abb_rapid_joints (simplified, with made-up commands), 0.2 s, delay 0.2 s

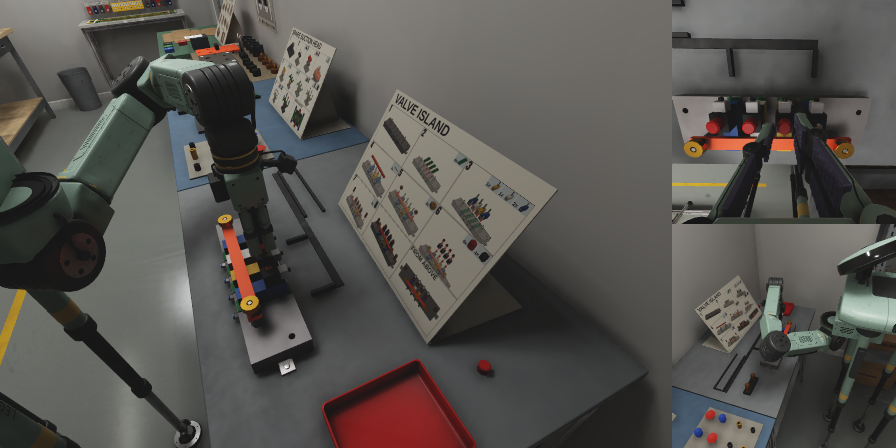R joints -60 109 62 129 57 98 -77, 532 -62 131, 0 0 -100, 0 -100 0, 25. Torso joints 617. Base. Camera 500 -524 517, 27 72 -64, 91 -40 -6
MoveAbsJ [-60.2,109.2,61.9,129.4,57.3,97.8,-76.6], v10, fine, tool0;
g_MoveTo 24.7;
Set_torso [616.6];
Set_base [0.0,0.0,0.0];

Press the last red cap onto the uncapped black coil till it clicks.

MoveAbsJ [-47.2,113.6,65.4,119.2,57.3,97.9,-79.8], v300, fine, tool0;
g_MoveTo 33.7;
Set_base [-0.1,0.0,0.0];
